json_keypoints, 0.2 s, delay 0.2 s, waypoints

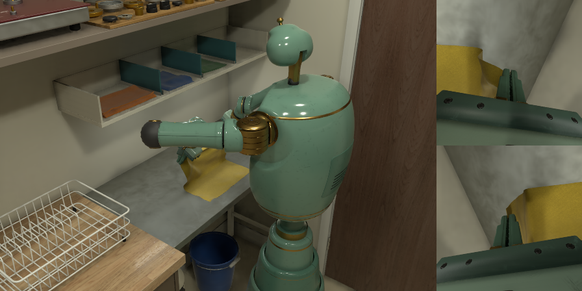R 453 -164 1003, 51 1 -86, -86 0 -51, 2. L 473 120 1000, 50 -1 -87, 87 0 50, 2. Base. Camera -619 1250 1919, 54 -69 -48, -79 -62 -1
{"right": {"points": [392.1, -164.7, 1106.1, 462.6, -163.7, 1008.3, 443.4, -163.7, 997.0]}, "left": {"points": [412.9, 121.1, 1103.6, 482.4, 120.2, 1005.1, 463.2, 120.1, 994.1]}, "base": [0.0, 0.0, 0.000]}

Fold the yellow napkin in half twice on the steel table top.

{"right": {"points": [391.2, -166.3, 1105.0, 463.2, -166.0, 1008.2, 442.5, -165.9, 995.8]}, "left": {"points": [411.3, 130.6, 1101.3, 482.9, 122.9, 1004.6, 463.2, 122.8, 992.8]}, "base": [0.3, 0.0, 0.000]}
